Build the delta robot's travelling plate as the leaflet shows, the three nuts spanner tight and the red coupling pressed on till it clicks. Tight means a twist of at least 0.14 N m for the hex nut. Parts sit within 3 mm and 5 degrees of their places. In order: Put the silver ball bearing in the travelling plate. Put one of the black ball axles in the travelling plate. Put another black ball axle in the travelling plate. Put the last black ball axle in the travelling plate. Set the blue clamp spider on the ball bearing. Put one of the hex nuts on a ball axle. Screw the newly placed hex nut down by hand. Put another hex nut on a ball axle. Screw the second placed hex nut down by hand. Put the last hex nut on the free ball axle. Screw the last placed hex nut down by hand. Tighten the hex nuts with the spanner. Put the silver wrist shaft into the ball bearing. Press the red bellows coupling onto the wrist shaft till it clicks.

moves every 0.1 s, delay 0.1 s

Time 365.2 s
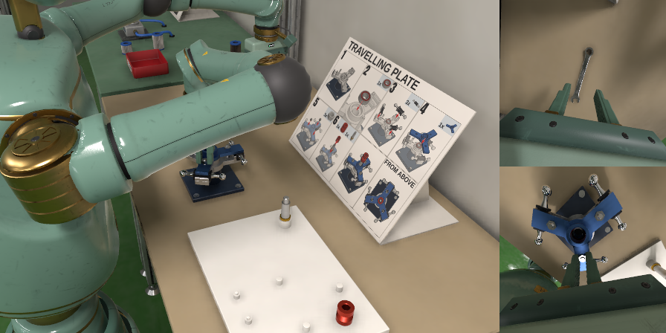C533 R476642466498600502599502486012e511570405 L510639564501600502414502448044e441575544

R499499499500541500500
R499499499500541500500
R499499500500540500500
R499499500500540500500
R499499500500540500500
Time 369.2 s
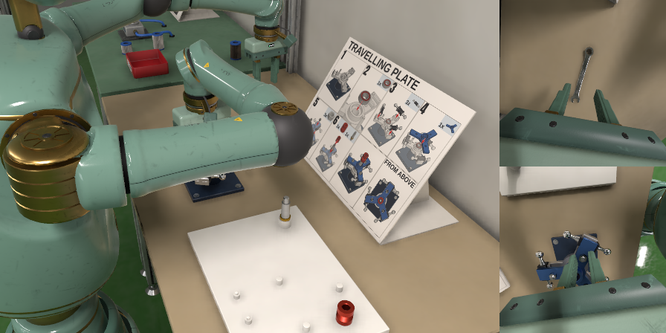C533 R476642467502600500417502444021e513588404 L510639564501600502414502448044e441575544

R500499500501469500500
R500500500500468500500
R500500500500469500500
R499499500500469500500
R499499499500469500500
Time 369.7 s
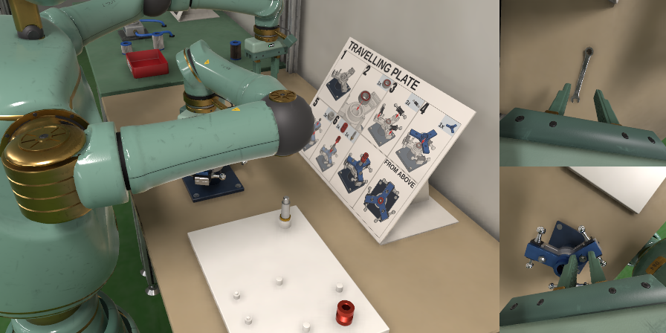C533 R476642467501600501461502408021e513584404 L510639564501600502414502448044e441575544

R500499500501468500500
R500499500501469500500
R500499499500469499500
R499500499500468499500
R499500500500468500500
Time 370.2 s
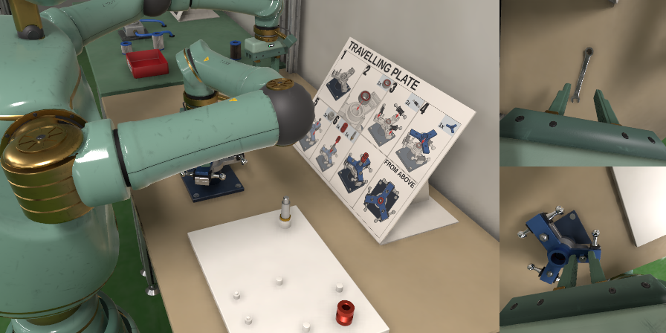C533 R476642466501600502518502402021e513579404 L510639564501600502414502448044e441575544

R500499500500469500500
R500499500500469500500
R499500500500469500500
R499500500500469500500
R499499500500469500500
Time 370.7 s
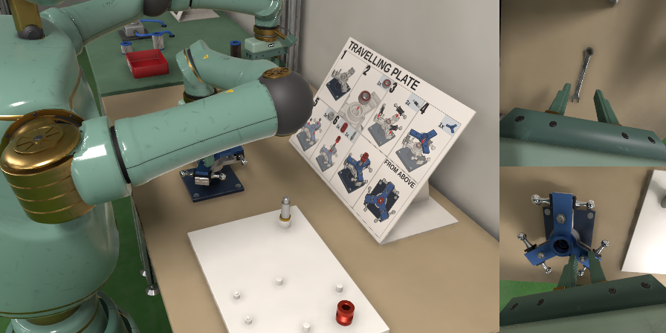C533 R476642466500600502569502428021e512575404 L510639564501600502414502448044e441575544

R499499499500468500500
R500499499500468500500
R500499499500469500500
R500499500500469500500
R499500500500469500500
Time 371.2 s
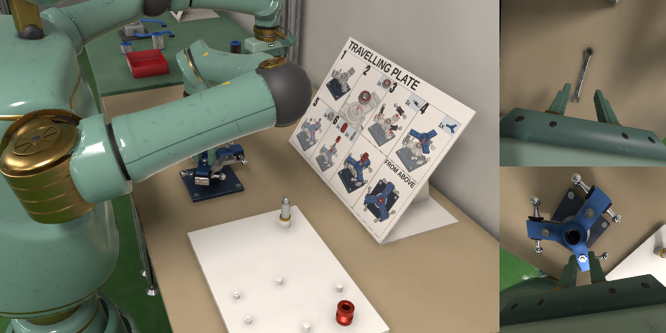C533 R476642466499600502598502478021e511572405 L510639564501600502414502448044e441575544

R499500500500475500500
R500499499500487500500
R500499499
hold
hold
hold
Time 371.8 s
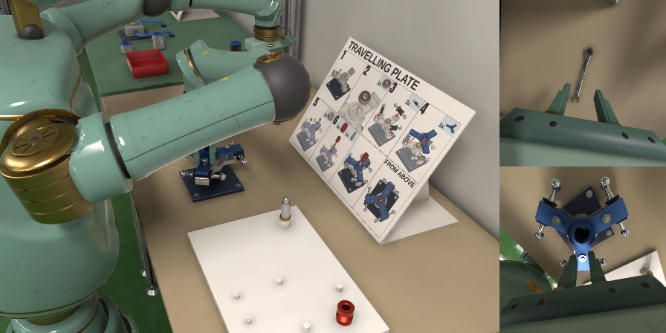C533 R477642466498600501600502507021e511570405 L510639564501600502414502448044e441575544

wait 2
R500500500501500500495
hold
R499499500500500500495
hold
R499499500500500500496
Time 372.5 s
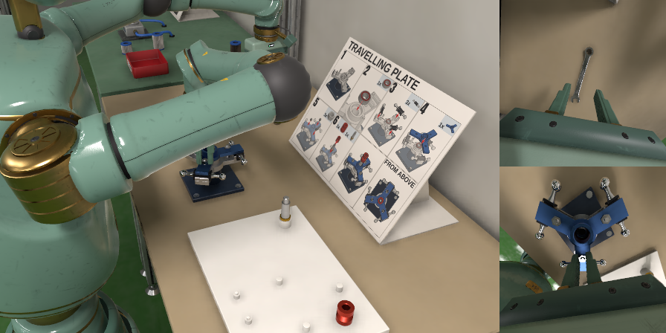C533 R477642466498600501600502507013e511570405 L510639564501600502414502448044e441575544

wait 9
R500499500
hold
hold
hold
hold
hold
R500499500500507500500
R499499500500523500500
R499499500500536500500
R499499500500540500500
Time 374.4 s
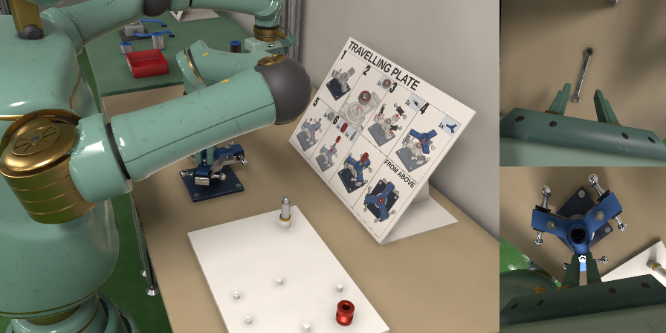C533 R476642466498600502599502485012e511571405 L510639564501600502414502448044e441575544

R499499499500540500500
R499499499500540500500
R499499499500541500500
R499499499500541500500
R499499499500540500500
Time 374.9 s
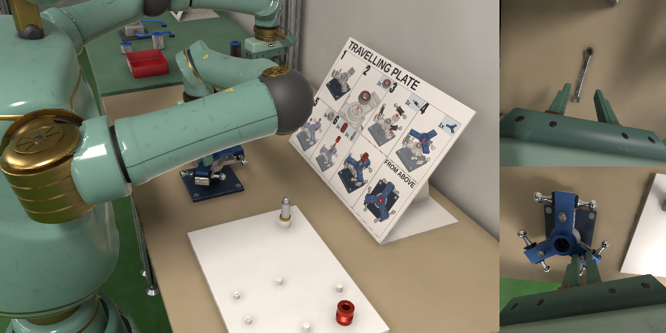C533 R476642466500600503556502417012e512575404 L510639564501600502414502448044e441575544

R499499499500540500500
R499499499500541501500
R499499500500541501500
R499499500500541500500
R500499500500540500500
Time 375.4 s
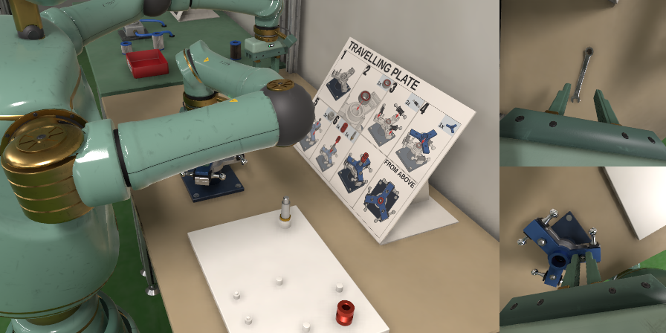C533 R476642467501600502492502400012e513579404 L510639564501600502414502448044e441575544

R500499499500540500500
R500499499500540500500
R499499499500540500500
R499499500500541500500
R499499500500541501500
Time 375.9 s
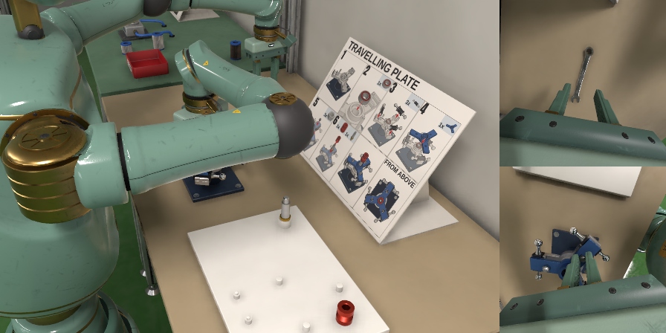C533 R476642467503600501427502432012e513585404 L510639564501600502414502448044e441575544

R499499500500540501500
R500499499500540500500
R500499499500533500500
R500499499500518500500
hold
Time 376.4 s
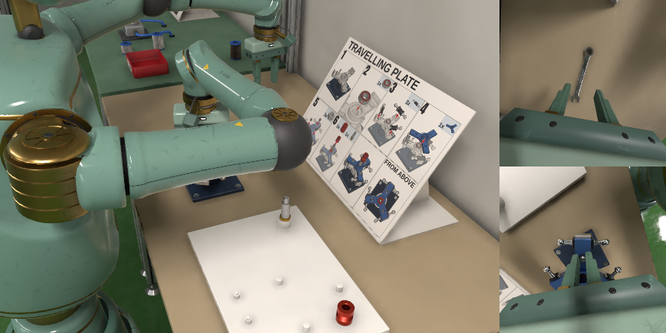C533 R476642467502600499400502493012e513592404 L510639564501600502414502448044e441575544

hold
R500499499500500500514
R500499499500500500509
R499500500
R499500500
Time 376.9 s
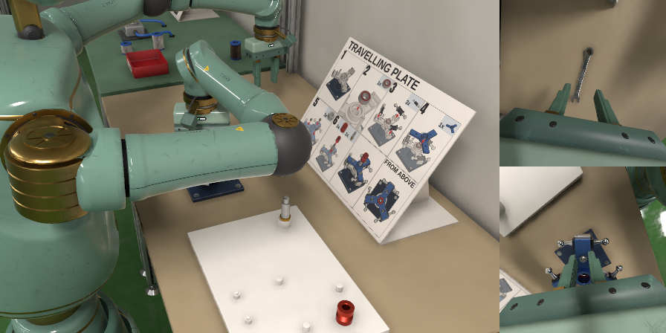C533 R477642467502600499400502494021e513593404 L510639564501600502414502448044e441575544

hold
hold
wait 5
R499500500500494500500
R499500500500482500500
R499499500500472500500
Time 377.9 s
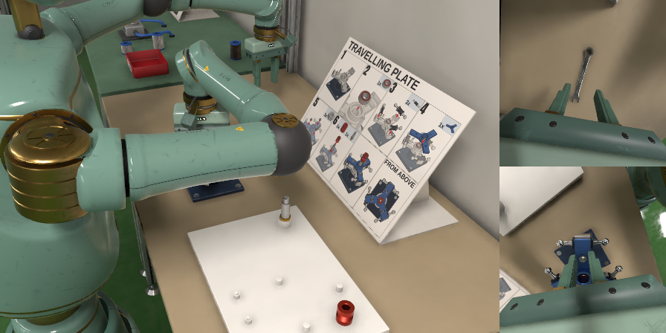C533 R476642467502600499401502487021e513592404 L510639564501600502414502448044e441575544

R500499500500469500500
R500500499500469500500
R500499499500469500500
R500499499500469500500
R499499500500469500500
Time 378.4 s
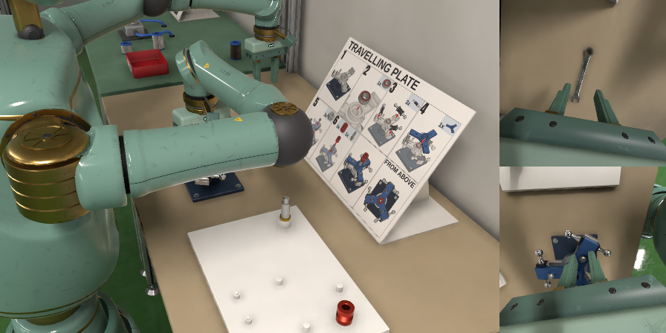C533 R476642467502600500420502440021e513588404 L510639564501600502414502448044e441575544

R499500500501468500500
R500500500501468500500
R500499499500469500500
R500499499500469499500
R499499500500469499500
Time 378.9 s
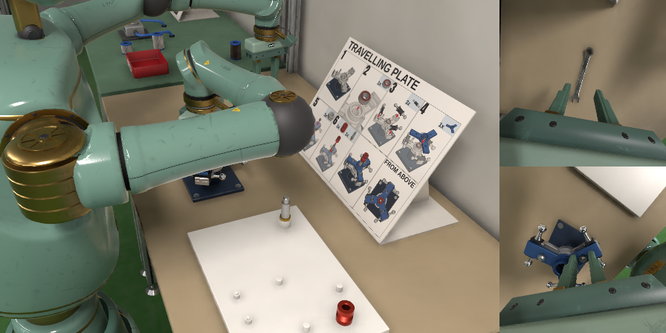C533 R476642467502600502466502406021e513583404 L510639564501600502414502448044e441575544

R499499500500469500500
R499500500500468500500
R500500500500468500500
R500499500500469500500
R500499500500469500500
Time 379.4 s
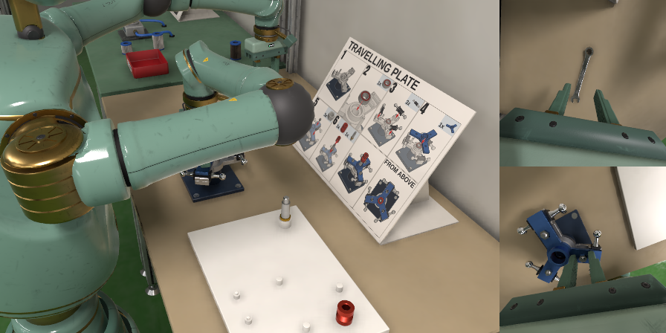C533 R476642466501600502524502403021e513579404 L510639564501600502414502448044e441575544

R499499499500469500500
R499500499500469500500
R499499499500469500500
R499499500500468500500
R499499500500468500500
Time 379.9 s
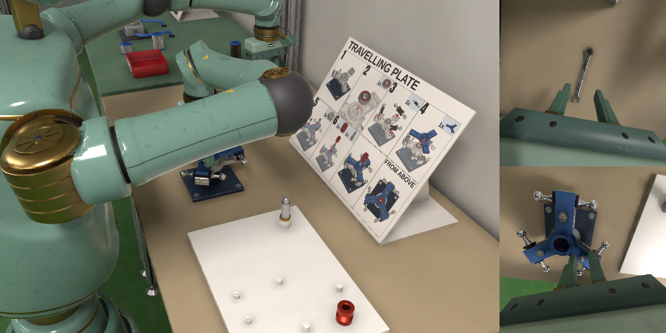C533 R476642466500600502573502432021e512575404 L510639564501600502414502448044e441575544

R500500500500469500500
R500500500500469500500
R500499500501469500500
R500499500501469500500
R500500499500475500500
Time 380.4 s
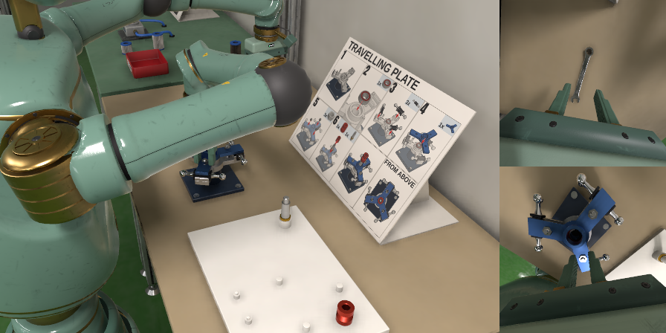C533 R476642466498600502599502483021e511571405 L510639564501600502414502448044e441575544

R499500499500487500500
R499499500500496500500
hold
hold
hold
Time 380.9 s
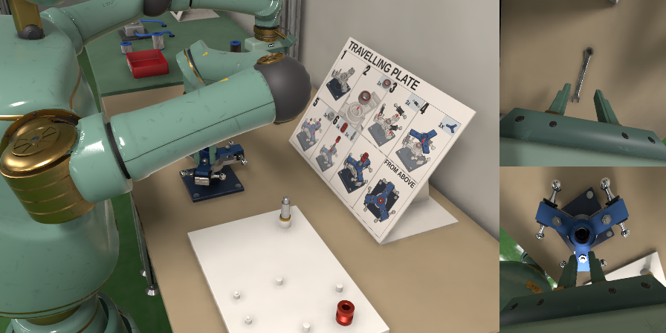C533 R477642466498600502600502507021e511570405 L510639564501600502414502448044e441575544

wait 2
R500500499500500500495
hold
R500499499500500500495
R499499500
R500499500500500500496
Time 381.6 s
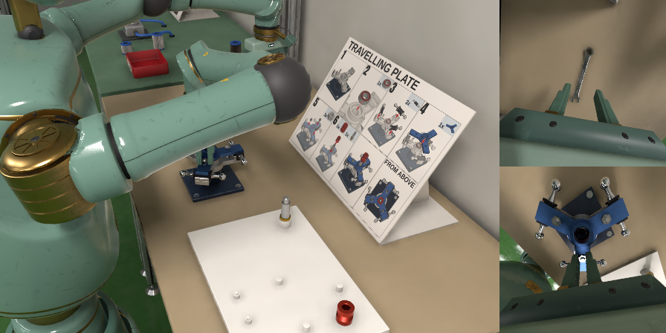C533 R477642466498600501600502507013e511570405 L510639564501600502414502448044e441575544

hold
hold
hold
hold
hold
hold
hold
R499499500
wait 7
R499499500500508500500
R499499500500523500500
R499499499500536500500
R499499499500540500500
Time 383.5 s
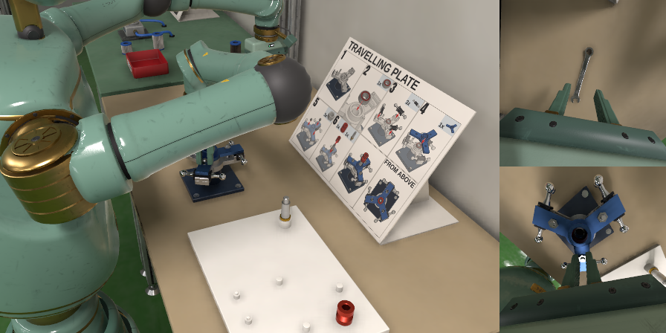C533 R476642466498600502599502485012e511572405 L510639564501600502414502448044e441575544

R499499499500541500500
R499499500500540500500
R499499500500540500500
R499499500500540500500
R500499500500541500500
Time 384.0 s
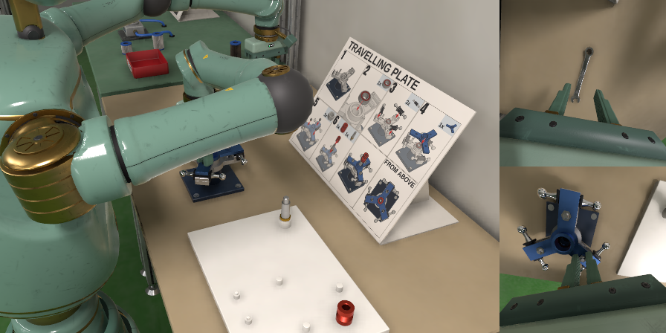C533 R476642466500600502568502427012e512575404 L510639564501600502414502448044e441575544

R500499499500541500500
R500499500500541500500
R500499500500541500500
R500499500501540500500
R500499500501540500500
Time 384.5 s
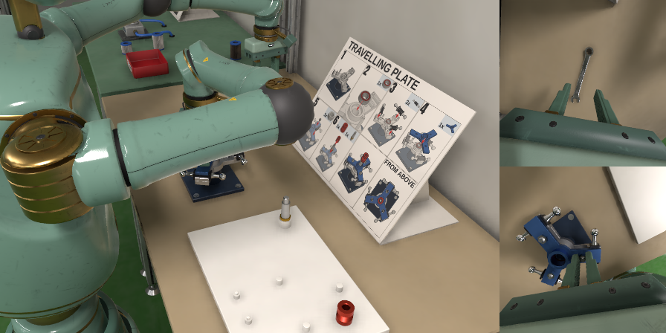C533 R476642467502600502499502400012e513579404 L510639564501600502414502448044e441575544

R500499500500541500500
R500499500500541500500
R500499499500540500500
R500499499500540500500
R500499499500541500500
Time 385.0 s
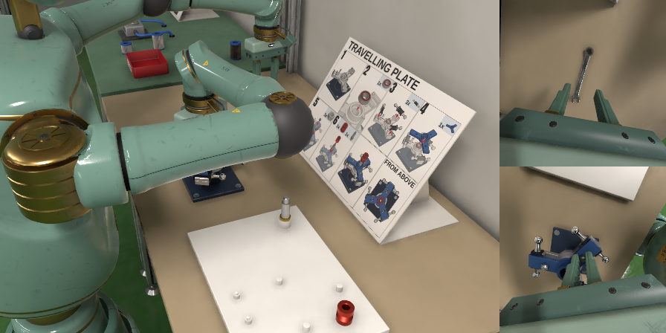C533 R476642467503600501432502427012e513585404 L510639564501600502414502448044e441575544

R500499500500541500500
R500499500500540500500
R500499500500532500500
R500499499501518500500
hold
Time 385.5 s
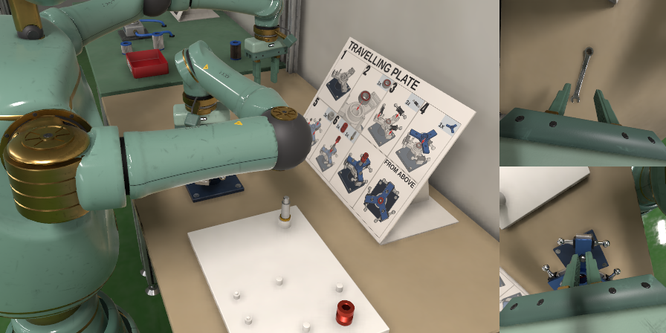C533 R476642467502600499401502489012e513591404 L510639564501600502414502448044e441575544

hold
hold
R500499499500500500514
R500499499500500500509
hold
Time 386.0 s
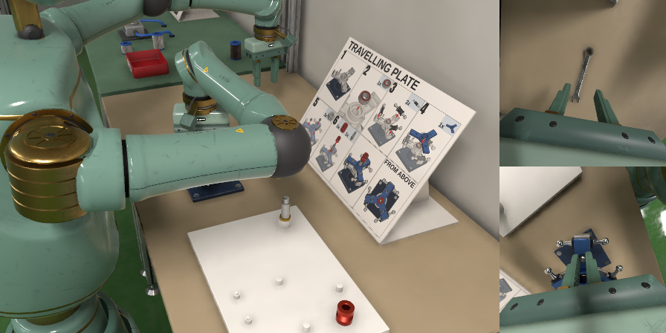C533 R476642467502600499400502494012e513594404 L510639564501600502414502448044e441575544

hold
hold
R499500500
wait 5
R499500499500494500500
R499500500500482500500
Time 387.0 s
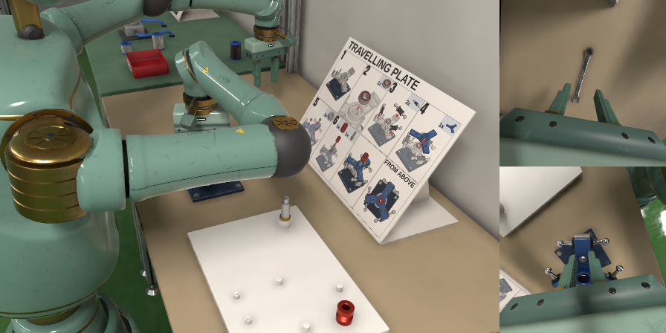C533 R477642467502600499400502494021e513594404 L510639564501600502414502448044e441575544

R499499500500473500500
R500499500500469500500
R500499500500468500500
R500500500500468500500
R500499500500469500500
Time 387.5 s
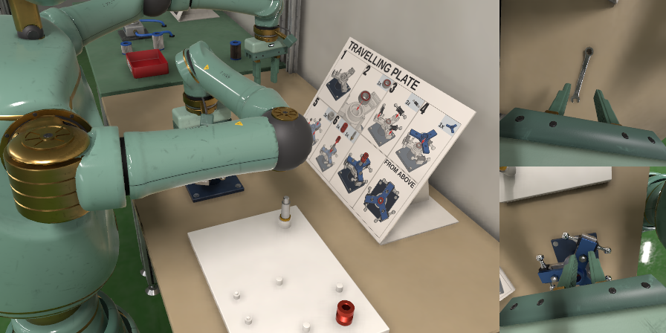C533 R476642467502600500413502450021e513590404 L510639564501600502414502448044e441575544

R500499499501469500500
R499499499501468500500
R499500499500469499500
R499500500500469499500
R500499500500469500500
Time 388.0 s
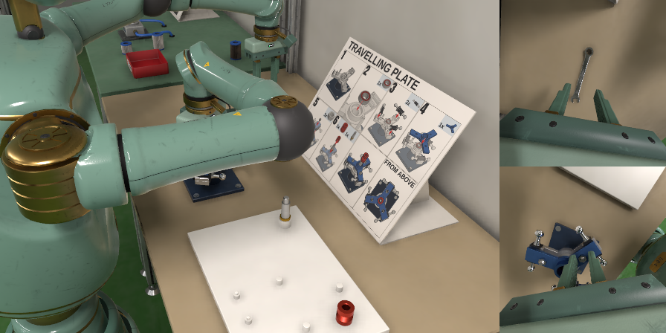C533 R476643467502600502455502411021e513585404 L510639564501600502414502448044e441575544

R500499500500468500500
R500499500500468500500
R499499500500469500500
R499500500500469500500
R499499500500469500500
